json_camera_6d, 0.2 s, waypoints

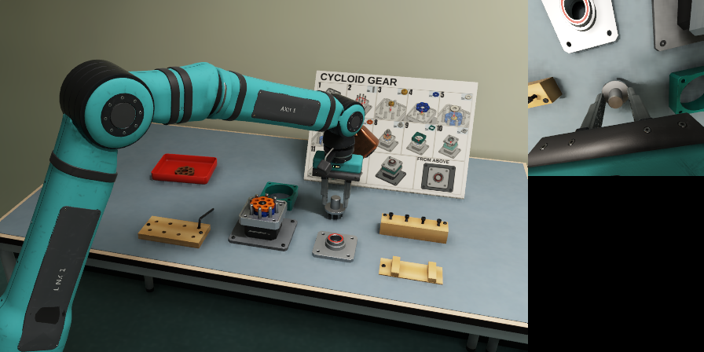R 173 60 1323, 1 87 49, -97 -12 23, 40. Camera 749, -1 -87 -49
{"arm": {"position": [0.173, 0.060, 1.323], "rotation": [-0.260, 0.477, -0.840, -0.966, -0.123, 0.229], "gripper": 0.040}}

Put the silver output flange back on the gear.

{"arm": {"position": [0.173, 0.060, 1.323], "rotation": [-0.259, 0.477, -0.840, -0.966, -0.123, 0.228], "gripper": 0.041}}
